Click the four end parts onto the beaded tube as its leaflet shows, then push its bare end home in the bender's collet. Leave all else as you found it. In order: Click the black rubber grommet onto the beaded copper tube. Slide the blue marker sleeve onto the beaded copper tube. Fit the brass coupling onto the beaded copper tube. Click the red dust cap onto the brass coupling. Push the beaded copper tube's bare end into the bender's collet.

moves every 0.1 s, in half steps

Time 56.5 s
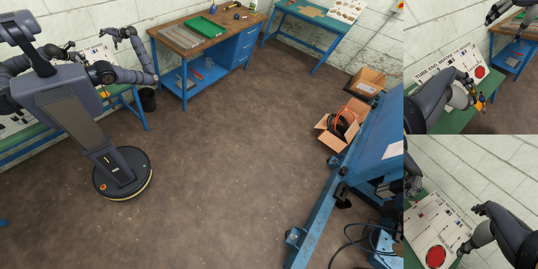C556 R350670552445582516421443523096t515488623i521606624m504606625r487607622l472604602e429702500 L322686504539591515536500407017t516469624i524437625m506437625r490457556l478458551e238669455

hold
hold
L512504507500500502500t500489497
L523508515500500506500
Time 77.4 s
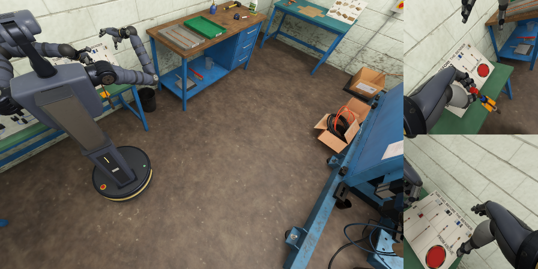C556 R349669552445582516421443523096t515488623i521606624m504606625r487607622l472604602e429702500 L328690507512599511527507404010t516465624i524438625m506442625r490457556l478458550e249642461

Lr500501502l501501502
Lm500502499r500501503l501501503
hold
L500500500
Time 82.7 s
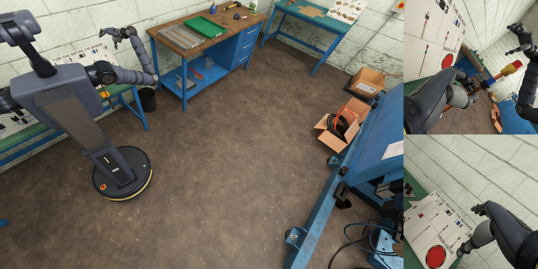C556 R349669552445582516421443523096t515488623i521606624m504606625r487607622l472604602e428702500 L327724508599500510510500401009t515466624i524442625m506441625r490460566l479461560e229706424

Li500504500m500505500
Lt500501500i500505500m500505500
Lt500495498i500501499m500502499
Lt501487495i499503498m500504497r500499498l500500498
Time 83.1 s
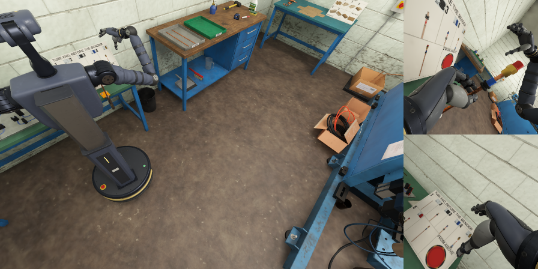C556 R349669552445582516421443523096t515488623i521606624m504606625r487607622l472604602e428702500 L327724508599500510510500401006t515465624i524444625m506444626r490460566l479461560e229706424

Lt502479493i498505497m500506496r500500497
Li498508497m500508496r500500497l501500497
Lr500500497
Lt501484494r500500497l501499497
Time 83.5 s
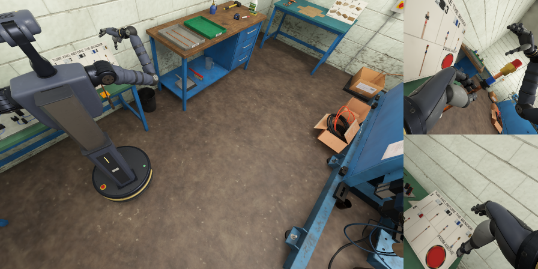C556 R349669552445582516421443523096t515488623i521606624m504606625r487607622l472604602e428702500 L327724508599500510510500401004t516463624i523444625m507444625r490460562l479461556e229706424

Lr500500497
Lr500500497l500500498
Ll501502499
Ll501502500
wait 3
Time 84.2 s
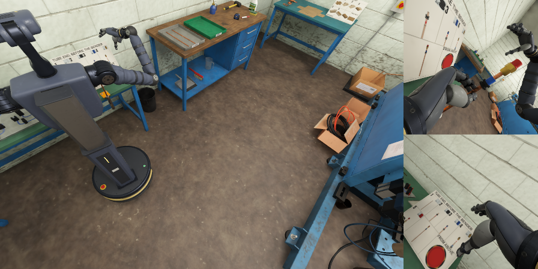C556 R349669552445582516421443523096t515488623i521606624m504606625r487607622l472604602e428702500 L327724508599500510510500401004t516463624i523444625m507444625r490460559l480462554e229706424

hold
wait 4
L500482498
L500462498
L500440500
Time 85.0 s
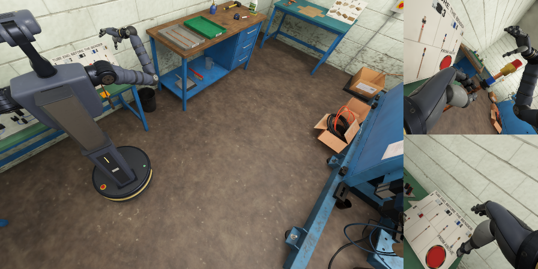C556 R349670552445582516421443523096t515488623i521606624m504606625r487607622l472604602e428702500 L327719508599500510510500401004t515463624i523444625m507444625r490460559l480462554e228706423

L500426500
L500418500
L500416500
L500416498
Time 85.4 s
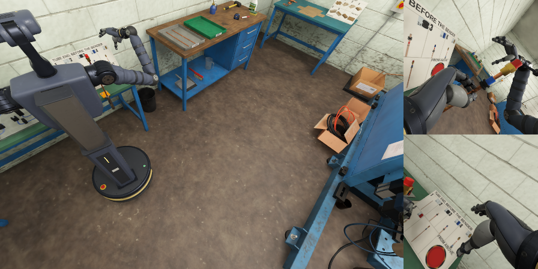C556 R349669552445582516421443523096t515488623i521606624m504606625r487607622l472604602e428702500 L326701508599500510510500401004t515463624i523444625m507444625r490460559l480462554e227706421

L500416498
L500416500
L500418500
L500432500e499486518
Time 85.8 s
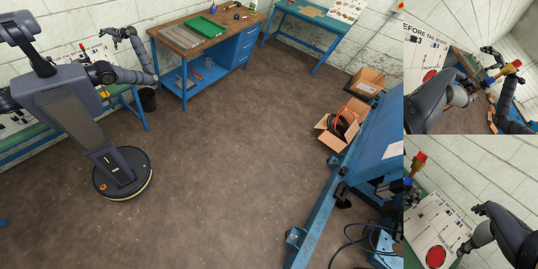C556 R349670552445582516421443523096t515488623i521606624m504606625r487607622l472604602e428702500 L326684508599500510510500401004t515463624i523444625m507444625r490460559l480462554e228706423

L500452500e497486516
L500474500e501494508
hold
L500498498
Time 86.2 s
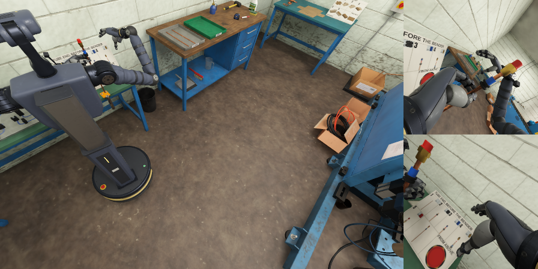C556 R349669552445582516421443523096t515488623i521606624m504606625r487607622l472604602e428702500 L326679508599500510510500401004t515463624i523444625m507444625r490460559l480462554e227704425

hold
hold
B500500497
B501500492
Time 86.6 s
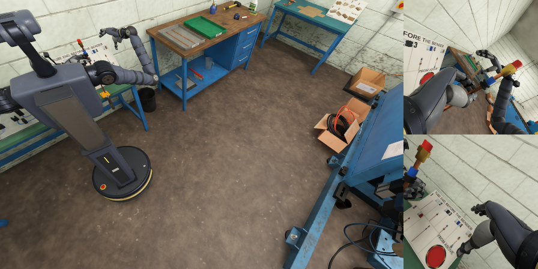C556 R350669552445582516421443523096t515488623i521606624m504606625r487607622l472604602e429702500 L327679508600500510510500400004t515463624i523444625m507444625r490460559l480462554e228704425

B501500486
B502500480
R502500500 L502500500 B502500474
B503500469
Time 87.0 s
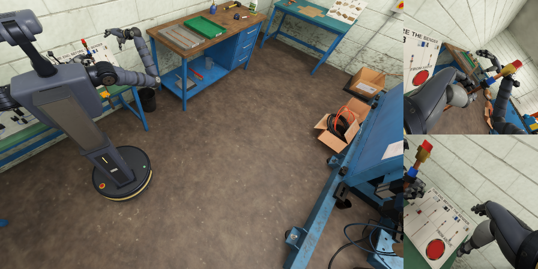C556 R359670552446582520423443528096t515488623i521606624m504606625r487607622l472604602e433702495 L333679510600500503503500400004t515463624i523444625m507444625r490460559l480462554e228704432

B503500464
L502498500 B504500458
R502500500 B504500453
B505500449
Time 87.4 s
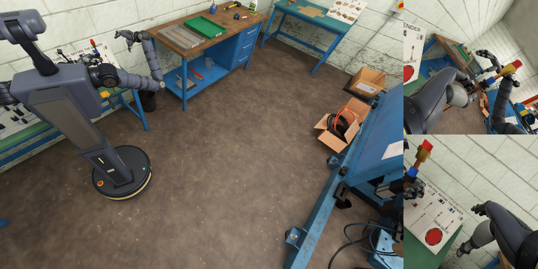C556 R378670550449582526427443538096t515488623i521606624m504606625r487607622l472604602e443702485 L346679511600500490490500400004t515463624i523444625m507444625r490460559l480462554e232704447

B505500444
R500498498 B505500439
B506500436
B506500433
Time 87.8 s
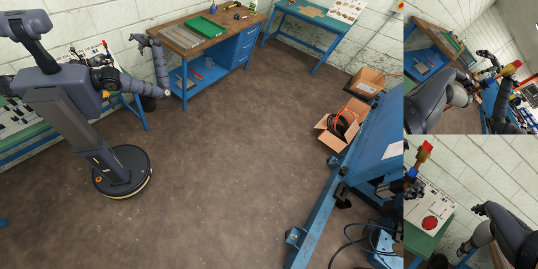C556 R402669542455582535435443551096t515488623i521606624m504606625r487607622l472604602e454702467 L365679511596500472472500404004t515463624i523444625m507444625r490460559l480462554e240704468

B506500429
R502500500 B507500425
R502500498 L502500498 B507499422
B507499420
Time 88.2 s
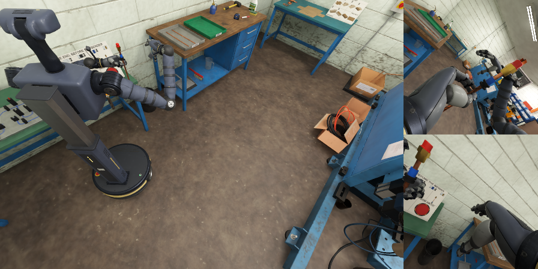C556 R431670528464582544449443564096t515488623i521606624m504606625r487607622l472604602e464702443 L387679505587500451451500413004t515463624i523444625m507444625r490460559l480462554e255705492

B507499418
B508499417
B508499415
B508499414
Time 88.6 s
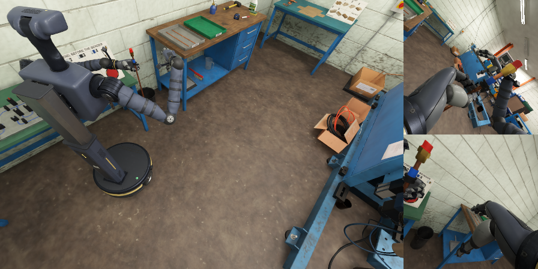C556 R457670504477582552466443575096t515488623i521606624m504606625r487607622l472604602e468702414 L409679494572500431431500428004t515463624i523444625m507444625r490460559l480462554e278705513

B508499414
B508499414
B507499414
B507499415
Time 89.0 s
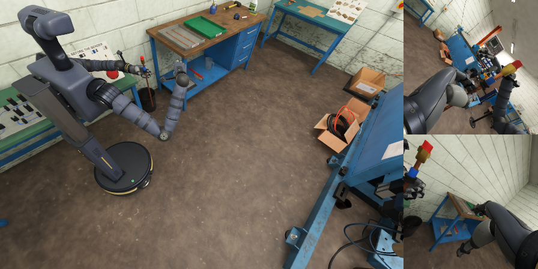C556 R477670474491582556487443581096t515488623i521606624m504606625r487607622l472604602e465702384 L428679476551500414414500449004t515463624i523444625m507444625r490460559l480462554e307705529

B508499416
B508499418
B507499420
B506499422
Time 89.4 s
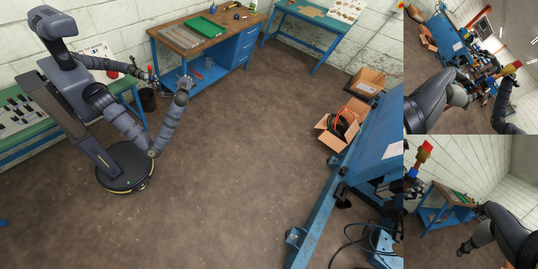C556 R489670442505582557507443582096t515488623i521606624m504606625r487607622l472604602e454702358 L442679456529500404404500471004t515463624i523444625m507444625r490460559l480462554e337705537

B506499424
B507499427
B507499431
B506499435
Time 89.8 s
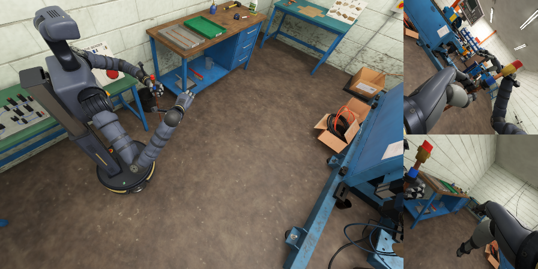C556 R492670411517582554525443578096t515488623i521606624m504606625r487607622l472604602e439702336 L449679436507500400400500493004t515463624i523444625m507444625r490460559l480462554e365705537

B505499438
B505499442
R498498500 L498498500 B504499446
B504499451
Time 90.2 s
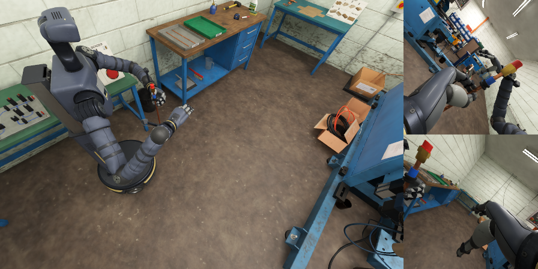C556 R489669387526582551538443573096t515488623i521606624m504606625r487607622l472604602e425702322 L451679419490500400400500510004t515463624i523444625m507444625r490460559l480462554e387705533

B504499456
B503499462
R500500502 B502499467
L498498502 B502499472
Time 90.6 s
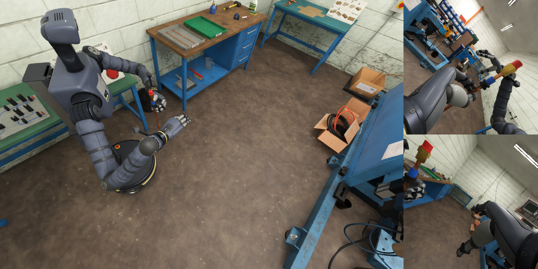C556 R486670372532582547546443568096t515488623i521606624m504606625r487607622l472604602e413702314 L451679408479500402402500521004t515463624i523444625m507444625r490460559l480462554e401705528

B502499477
B502499483
R500500504 L500500504 B501500489
B500500495
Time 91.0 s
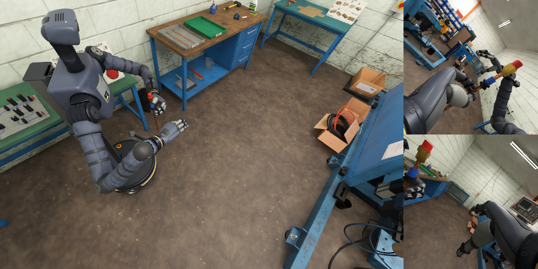C556 R484670367534582546549443566096t515488623i521606624m504606625r487607622l472604602e408702311 L451679404475500403403500525004t515463624i523444625m507444625r490460559l480462554e407704525

hold
L498498500
hold
hold
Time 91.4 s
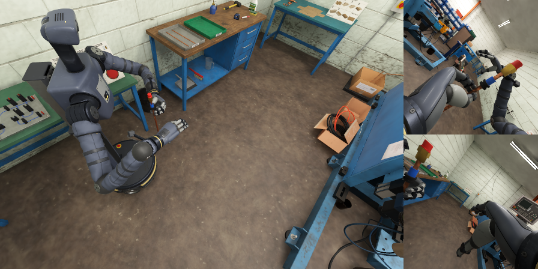C556 R484670367534582546549443566096t515488623i521606624m504606625r487607622l472604602e408702311 L451679403475500403403500525004t515463624i523444625m507444625r490460559l480462554e408704525

hold
hold
R507494508 L505496514506496498500
R515486515500498500500 L510494527514492495500
R524478525500496500500 L517492545521486491500
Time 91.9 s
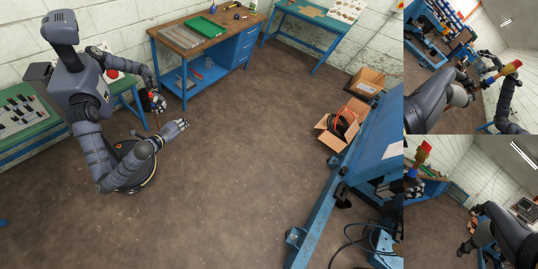C556 R485668368534582546549443566096t515488623i521606624m504606625r487607622l472604602e409700310 L452679406477505403403500523004t515463624i523444625m507444625r490460559l480462554e407703527

R528474530500496500500 L522490557525482488500
R532472532500496500500 L524488561527482488500
R532470532500496500500 L524488559529482486500
R532470532500496498500 L524488559529482486500
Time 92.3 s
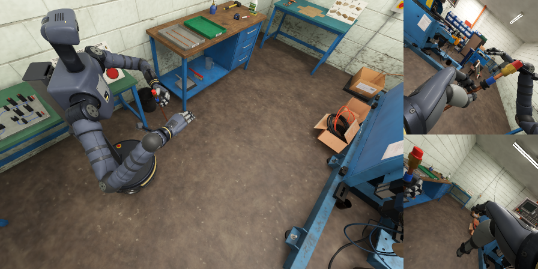C556 R492662375531583547546444568096t515488623i521606624m504606625r487607622l472604602e418692310 L458677419492526404401506510004t515463624i523444625m507444625r490460559l480462554e405697535

R532470532502496498500 L524488559529482488500
R532470534502494500500 L524488559529482488500e496452534
R534470534 L522490559529482488500e494454532
R534472532500496500500 L524490559529482486500e494458526
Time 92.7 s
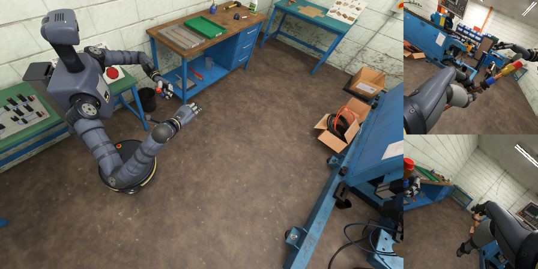C556 R499656382530582548544443570096t515488623i521606624m504606625r487607622l472604602e428687315 L464676432508547412401514498004t515463624i523444625m507444625r490460559l480462554e404687542

R532472532502496498500 L524488557529482486500e493462522
R532470532502496498500 L524490555529482488500e495464518
R532470532500496500500 L522490555527482488500e493466518
R532470532500496500500 L524490557527480488500
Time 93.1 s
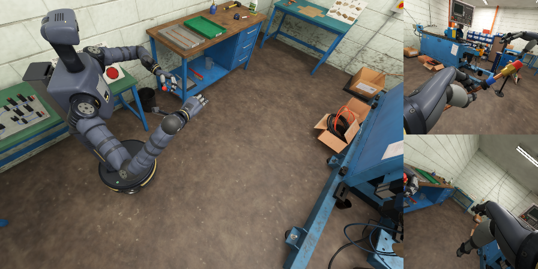C556 R506650389528582550541443571096t515488623i521606624m504606625r487607622l472604602e439683323 L469674445525563426404525489004t515463624i523444625m507444625r490460559l480462554e402680547

R532472534500496498500 L524490557529480486500
R532470534500494498500 L524490557529482486500
R532470532 L522492555529482488500
R532470532500496500500 L524492555529482488500
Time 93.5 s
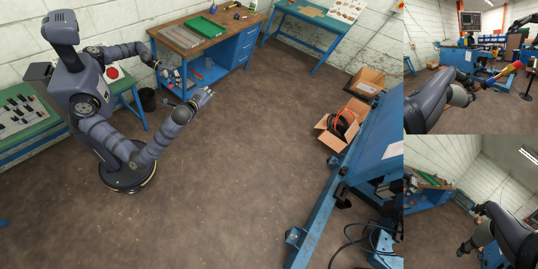C556 R513643397526582550538443573096t515488623i521606624m504606625r487607622l472604602e447677331 L475673458541574446409537482004t515463624i523444625m507444625r490460559l480462554e401674550

R532472532500496500500 L524492555529482488500
R532472532502496500500 L524492555529480488500
R532472532502496498500 L524492555529480488500e498480506
R532470532500496498500 L526492554529482486500e496480506
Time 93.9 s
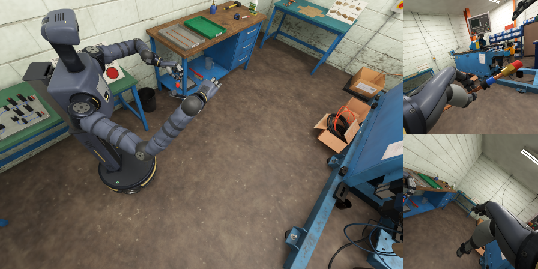C556 R521637404524582552536443574096t515488623i521606624m504606625r487607622l472604602e454670341 L481672471553579469415549479004t515463624i523444625m507444625r490460559l480462554e400670551

R532470532500496500500 L526492554529482486500
R532470532500496500500 L524494555529480488500
R532472532500496500500 L524496555527480488500
R532470532500496498500 L526494554527482486500
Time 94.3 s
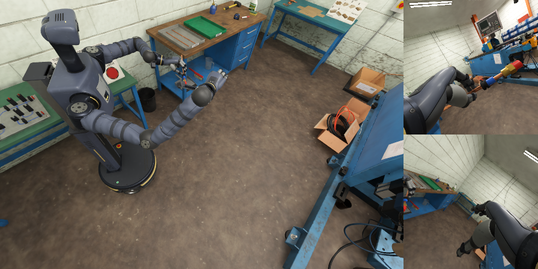C556 R528631411522582552533443575096t515488623i521606624m504606625r487607622l472604602e458661350 L487670484563577495424561480004t515463624i523444625m507444625r490460559l480462554e400668551

R532470532500496498500 L525494552529482488500
R526476526500496500500 L519494541523486490500
R517484517 L514496529516490493500
R509492507 L507498516508494495500
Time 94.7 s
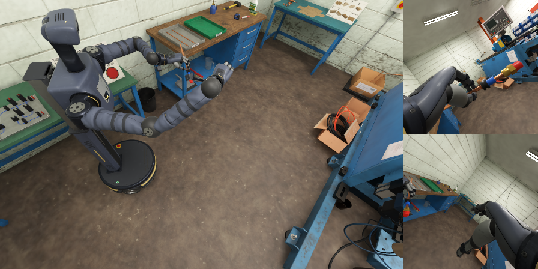C556 R533626417520582553531443576096t515488623i521606624m504606625r487607622l472604602e460651359 L492669494568572515430570484004t515463624i523444625m507444625r490460559l480462554e400668552

R502496502502500498500 L500498504504498498500
Le500494500
hold
hold
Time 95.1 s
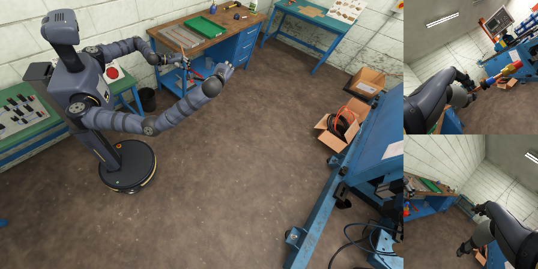C556 R534626417521582554530442576096t515488623i521606624m504606625r487607622l472604602e460651359 L492669495569571517431571484004t515463624i523444625m507444625r490460559l480462554e400667552

hold
B502500499
B505500498
B508500497
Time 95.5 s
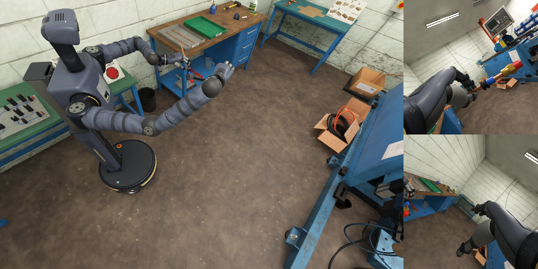C556 R534625417522582553530442576096t515488623i521606624m504606625r487607622l472604602e461651359 L493669495569571516431571484004t515463624i523444625m507444625r490460559l480462554e401667552

B511500496
B515500495
B519500494
B522500493
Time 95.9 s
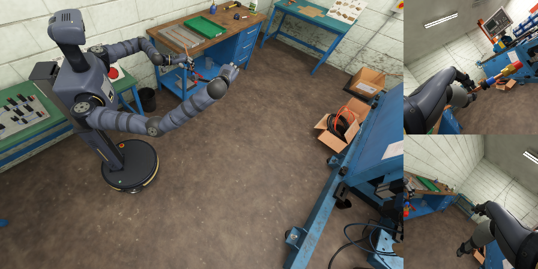C556 R540625415522582553532442575096t515488623i521606624m504606625r487607622l472604602e466651359 L500669494569571515431571485004t515463624i523444625m507444625r490460559l480462554e409667552

B525500491
B528500490
B532500489
B535500488
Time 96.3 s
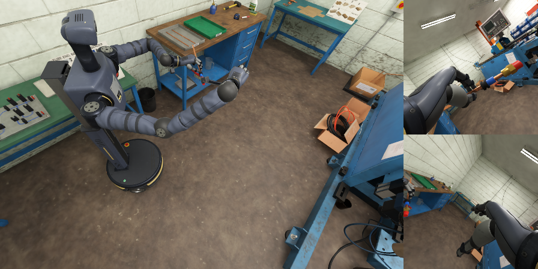C556 R552625412524582552534442574096t515488623i521606624m504606625r487607622l472604602e476651358 L514669492570571513430571488004t515463624i523444625m507444625r490460559l480462554e425667553

L502500500 B538500486
B540499484
B543499483
B546499483
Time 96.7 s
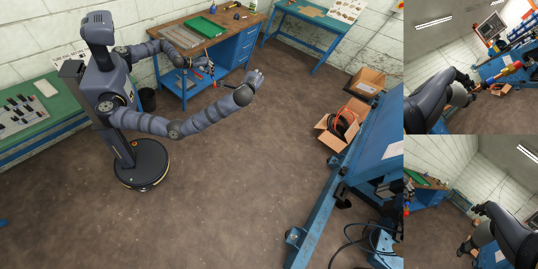C556 R568625406526582551538442573096t515488623i521606624m504606625r487607622l472604602e489651355 L534669487570571509430571491004t515463624i523444625m507444625r490460559l480462554e448667553

R500500498 B549499483
B552499481
B554499481
L502500498 B556499479
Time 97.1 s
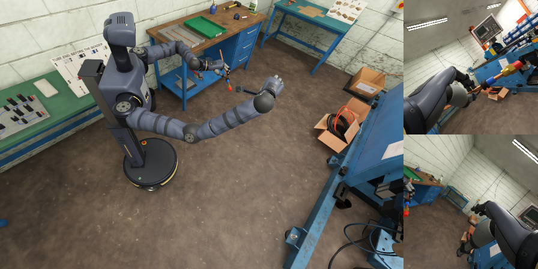C556 R588625398529582550542442570096t515488623i521606624m504606625r487607622l472604602e507651352 L559669481570571506429571495004t515463624i523444625m507444625r490460559l480462554e477667552

B558499478
B561499477
R500500498 B563499476
B564499476
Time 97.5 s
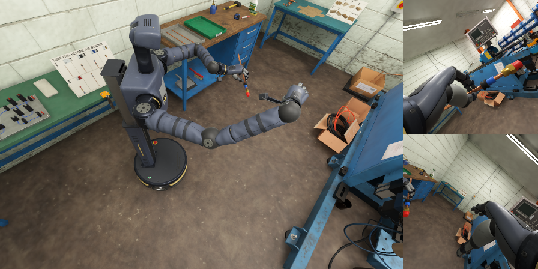C556 R611625387533582547546442567096t515488623i521606624m504606625r487607622l472604602e527651347 L588669472571571501429571500004t515463624i523444625m507444625r490460559l480462554e511667548

B565498475
B567498474
B569498475
B570498476
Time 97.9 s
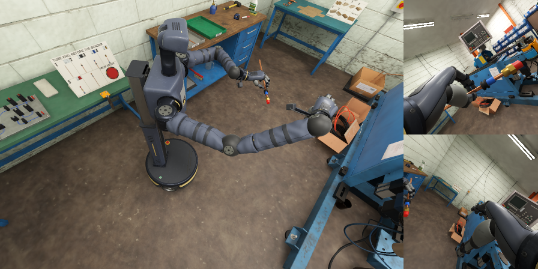C556 R636625372536582545551442563096t515488623i521606624m504606625r487607622l472604602e549651339 L619669459571571495429571505004t515463624i523444625m507444625r490460559l480462554e549667540

B571498474
B572498474
B573498473
B573498473
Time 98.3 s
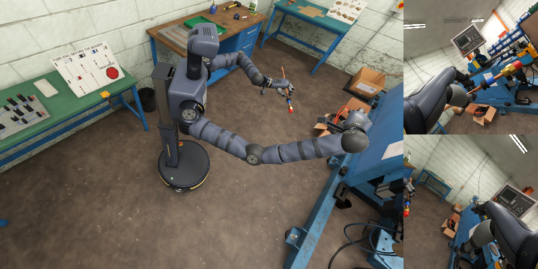C556 R662625355540582542557442559096t515488623i521606624m504606625r487607622l472604602e572651328 L652669443570571489430571511004t515463624i523444625m507444625r490460559l480462554e588667530

B573498473
B574498473
B574498473
B574498473
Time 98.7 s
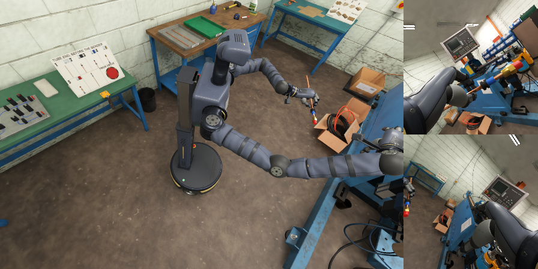C556 R686625335543582538561442554096t515488623i521606624m504606625r487607622l472604602e595651316 L684669423569571484431571517004t515463624i523444625m507444625r490460559l480462554e628667515

B574498473
B573498473
B572498473
B572498473
